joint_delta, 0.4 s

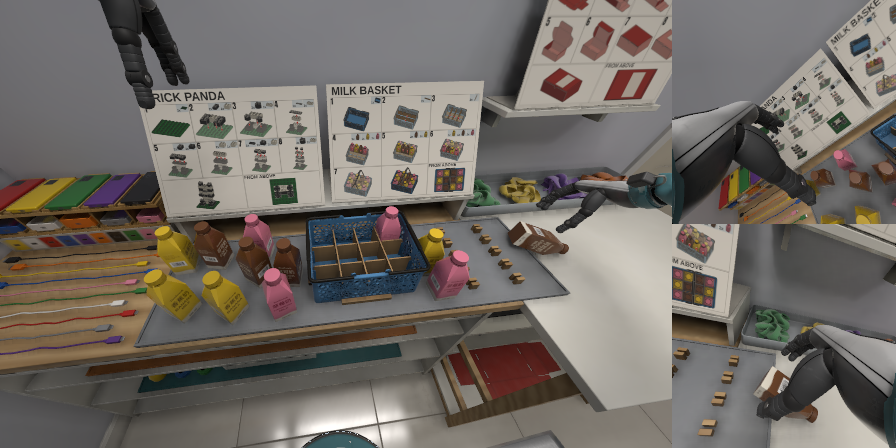R joints 68 88 -64 65 117 -50 -1, 489 -626 139, 12 40 -91, 92 -40 -5, 81, tips 15 -1 124, 21 94 126, 4 95 125. L joints 114 24 -51 86 65 -115 50, 542 148 442, 0 0 -100, -100 0 0, 96, tips 15 12 123, 21 -106 124, 4 -106 125. Torso joints 255. Camera 170 -14 514, 71 -13 -69, -18 -98 0

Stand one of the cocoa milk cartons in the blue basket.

R536413413279634472321499t501501500i500499500m500500500 L501500500500500499500500
